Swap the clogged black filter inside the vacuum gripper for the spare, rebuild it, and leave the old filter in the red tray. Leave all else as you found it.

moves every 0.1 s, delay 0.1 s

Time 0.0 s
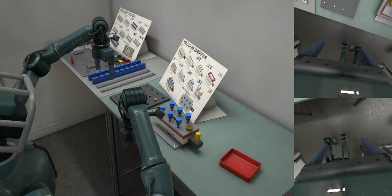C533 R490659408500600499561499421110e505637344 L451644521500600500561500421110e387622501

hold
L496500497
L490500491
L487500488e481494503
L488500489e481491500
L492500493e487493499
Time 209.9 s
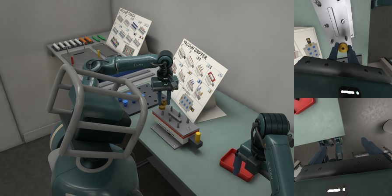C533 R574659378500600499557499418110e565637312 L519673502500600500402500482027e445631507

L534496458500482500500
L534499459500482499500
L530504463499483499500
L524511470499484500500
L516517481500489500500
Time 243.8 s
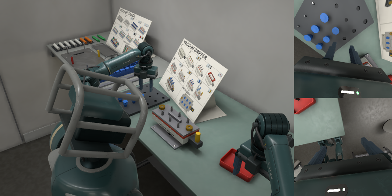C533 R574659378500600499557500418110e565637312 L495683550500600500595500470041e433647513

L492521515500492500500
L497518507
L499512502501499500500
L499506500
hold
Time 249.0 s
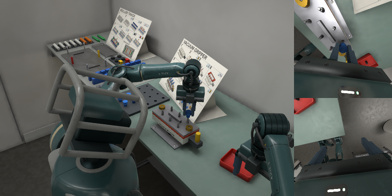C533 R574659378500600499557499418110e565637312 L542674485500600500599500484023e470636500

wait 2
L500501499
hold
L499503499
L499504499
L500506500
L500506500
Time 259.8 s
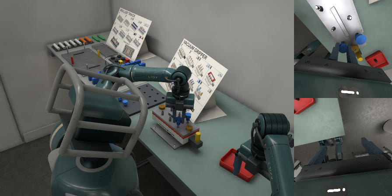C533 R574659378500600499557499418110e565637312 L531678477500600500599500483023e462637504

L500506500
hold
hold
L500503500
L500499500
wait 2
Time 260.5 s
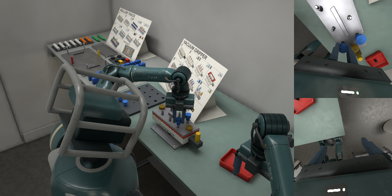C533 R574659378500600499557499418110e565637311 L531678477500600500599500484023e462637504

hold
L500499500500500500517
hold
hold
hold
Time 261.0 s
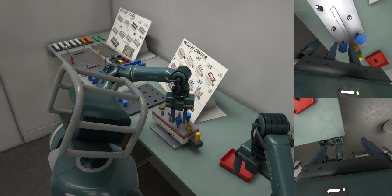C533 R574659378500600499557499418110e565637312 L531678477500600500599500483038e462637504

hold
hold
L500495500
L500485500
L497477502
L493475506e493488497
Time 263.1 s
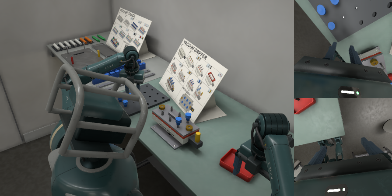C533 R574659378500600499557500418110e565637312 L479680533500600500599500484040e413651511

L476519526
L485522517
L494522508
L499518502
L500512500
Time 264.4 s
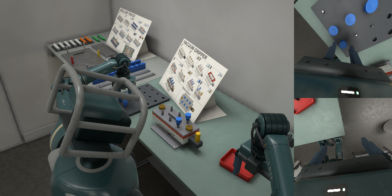C533 R574659378500600499557499418110e565637312 L470693543500600500599500484040e405657509

L500511499
L500512500
L500511500
L500508500
L500504500
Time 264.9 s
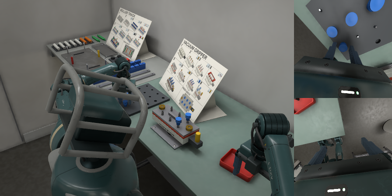C533 R574659378500600499557499418110e565637312 L470698543500600500599500483040e404658509

hold
hold
L500500500500500500476
hold
hold
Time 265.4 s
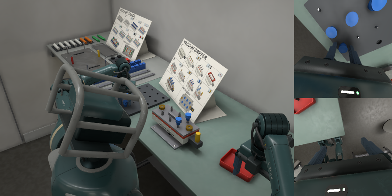C533 R574659378500600499557499418110e565637312 L470700543500600500599500484033e404658509

hold
hold
hold
L500495500
L500486500500500500490
L502475499e505491501
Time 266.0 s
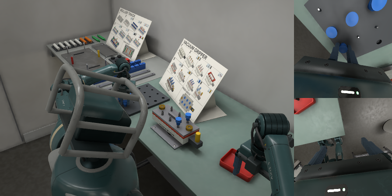C533 R574659378500600499557499418110e565637312 L470699543500600500599500484023e404658509

L504464497
L514462490
L527469480
L538477473
L542485470
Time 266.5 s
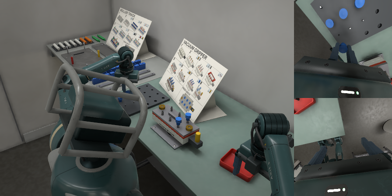C533 R574659378500600499557499418110e565637312 L476682538500600500599500484023e411652510

L543489469e531484503
L544489468
L544488468
L544489469
L544490469
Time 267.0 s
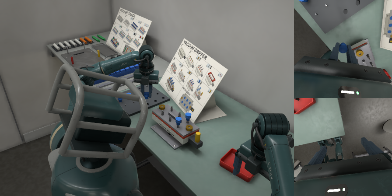C533 R574659378500600499557499418110e565637312 L500674521500600500599500484023e430644512

L544489468
L543489468e541484489
L542489469e538481485
L539492472e535481483
L533497476e530487484
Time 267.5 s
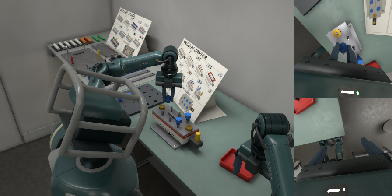C533 R574659378500600499557499418110e565637312 L524668504500600500599500484023e453636507

L523505484
L511515493
L502518499
L499513500
L500507500
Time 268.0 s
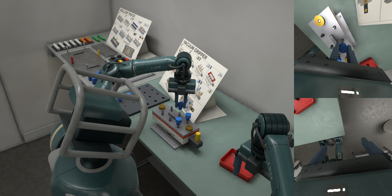C533 R574659378500600499557499418110e565637312 L534673496500600500599500483023e462634503

hold
hold
hold
L499500500
L499501499
L500503499
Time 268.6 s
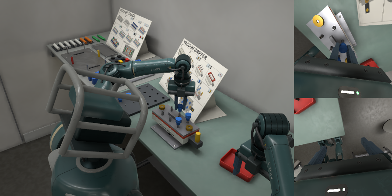C533 R574659378500600499557499418110e565637312 L534675496500600500599500484023e461635504

L500505500
L500506500
L500506500
L500506500
L500506500
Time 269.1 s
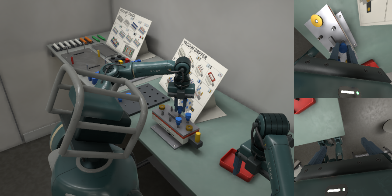C533 R574659378500600499557499418110e565637312 L534677496500600500599500483023e461636504

L500505500
L500505500
L500505500
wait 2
L500502500
L500498500
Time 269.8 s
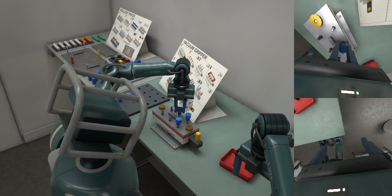C533 R574659378500600499557499418110e565637312 L534678496500600500599500484023e461637505

hold
hold
hold
L500498500500500500517
hold
hold
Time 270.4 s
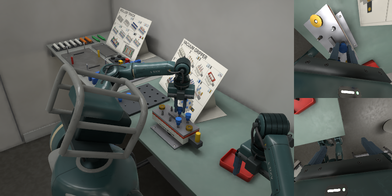C533 R574659378500600499557499418110e565637312 L534678496500600500599500484027e461637505

hold
L500495500
L500485500
L498478502
L494477508
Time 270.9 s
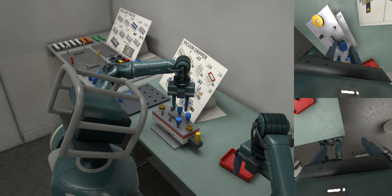C533 R574659378500600499557499418110e565637312 L534675496500600500599500484040e461635504

L487484519
L478497532
L472506541e472506512
L470510543e471507511
L471509542
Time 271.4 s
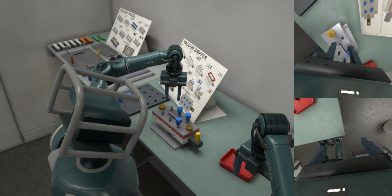C533 R574659378500600499557500418110e565637312 L525669509500600500599500484040e453635507

L471510542
L471510542
L470509543
L471509542
L471510542
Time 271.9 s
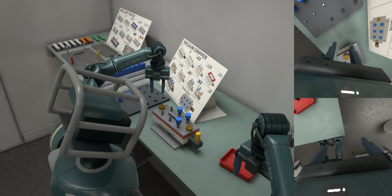C533 R574659378500600499557500418110e565637312 L509674533500600500599500483040e440640511

L471510542
L470509543
L471509542e494502500
L472510541501500500500
L476513535
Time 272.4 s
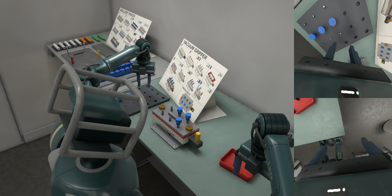C533 R574659378500600499557500418110e565637312 L492680556500600499599500483040e435644512

L481519527
L488522518
L495521508
L500517502
L501511500
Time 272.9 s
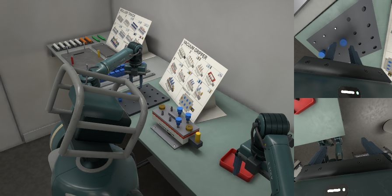C533 R574659378500600499557499418110e565637312 L483690569500600500599500483040e435648513

L500506500
hold
hold
hold
L501504499
L501508499
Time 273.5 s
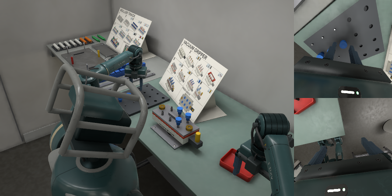C533 R574659378500600499557499418110e565637312 L483693569500600500599500483040e434649513

L500512499
L500512500
L500511500
L500508500
L500504500
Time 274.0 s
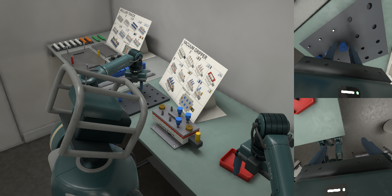C533 R574659378500600499557499418110e565637312 L484699568500600500599500483040e433652514

hold
hold
L500500500500500500476
hold
hold
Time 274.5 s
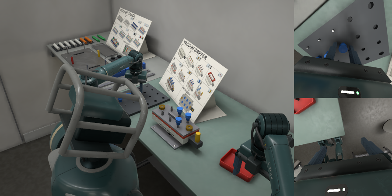C533 R574659378500600499557499418110e565637312 L484700568500600500599500483033e432652514

hold
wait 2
L500499500
L500491500500500500490
L500481499
L501470497
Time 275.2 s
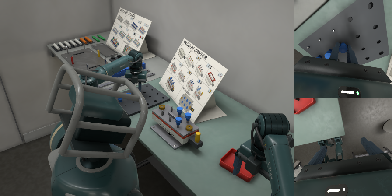C533 R574659378500600499557499418110e565637312 L484698568500600500599500483023e433651514

L503463493
L510466480
L517474465
L521482457e492491498
L523488454
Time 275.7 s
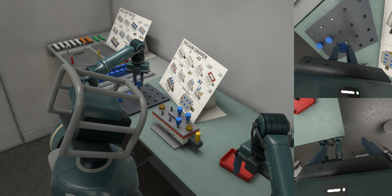C533 R574659378500600499557499418110e565637312 L488682560500600501599500483023e432646513

L524491452
L524491451
L524491451
L524491451
L523491453e513490497
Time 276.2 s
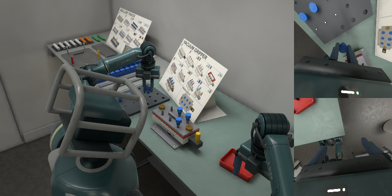C533 R574659378500600499557499418110e565637312 L501675534500600501599500483023e432642512

L524491452e516488496
L524491453e519489495
L523491454e521489494
L523491453e523488493
L522492455e524488492
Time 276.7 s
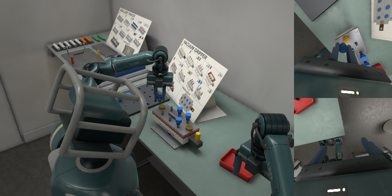C533 R574659378500600499557499418110e565637312 L514670508500600501599500484023e442637509

L520496461e522491492
L516501468e518495493
L509509482e510501498
L503516493e502505502
L500515499
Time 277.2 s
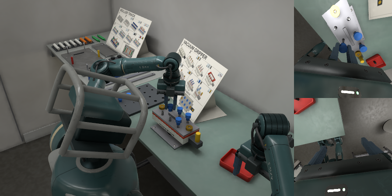C533 R574659378500600499557500418110e565637312 L523670489500600501599500483023e452633506

L500509500
L500504500
hold
hold
hold
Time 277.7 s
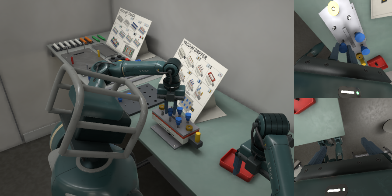C533 R574659378500600499557499418110e565637312 L523675489500600500599500483023e452634507

L500503500
L500505500
L500507501
L500507500
L500506500
L500505500
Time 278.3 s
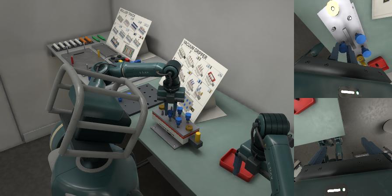C533 R574659378500600499557499418110e565637312 L523677489500600500599500483023e452636507

L500505500
L500506500
hold
hold
L500502501
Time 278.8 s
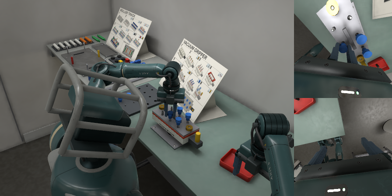C533 R574659377500600499557500418110e565637312 L523678489501600501599500483023e451636508

L500499500
L500498500
hold
hold
L500499500500500500517
hold
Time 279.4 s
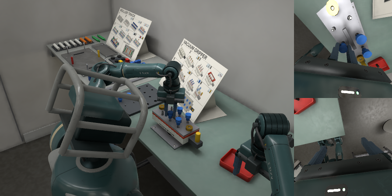C533 R574659378500600499557499418110e565637312 L523678489500600500599500483023e452636507

hold
hold
L500498500
L500490500
L500481501
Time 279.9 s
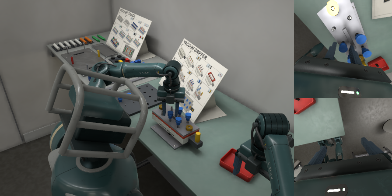C533 R574659378500600499557499418110e565637312 L523677489500600500599500483040e452636507

L497476505
L491479512
L482491526
L474503537e471509509
L471509542e468511509
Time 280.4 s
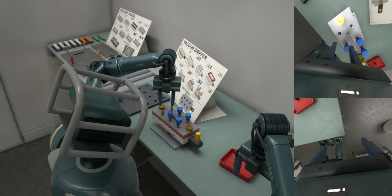C533 R574659378500600499557500418110e565637312 L517668497500600500599500483040e448634507

L471509542e469511507
L471509542
L471510543
L471510542
L471510542
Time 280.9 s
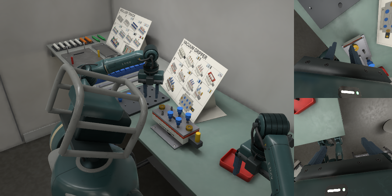C533 R574659378500600499557500418110e565637312 L501673520500600500599500483040e431641511

L471509542
L471509542
L471509542e486505499
L471510543
L472510541
